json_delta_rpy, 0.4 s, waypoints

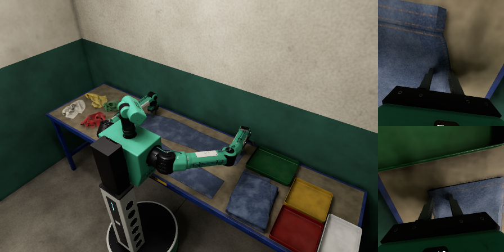R 746 -443 15, 0 0 -100, -100 0 0, 39. L 722 434 15, 0 0 -100, 100 0 0, 39. Base. Camera -703 -946 1470, 64 44 -63, 57 -82 0

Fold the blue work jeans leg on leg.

{"right": {"position": {"x": -3.3, "y": -0.5, "z": -3.7}, "rotation": {"roll": 0.1, "pitch": 0.2, "yaw": 0.0}, "grip": 0.27}, "left": {"position": {"x": -3.7, "y": 0.2, "z": -3.5}, "rotation": {"roll": -0.1, "pitch": -0.1, "yaw": 0.0}, "grip": 0.26}}
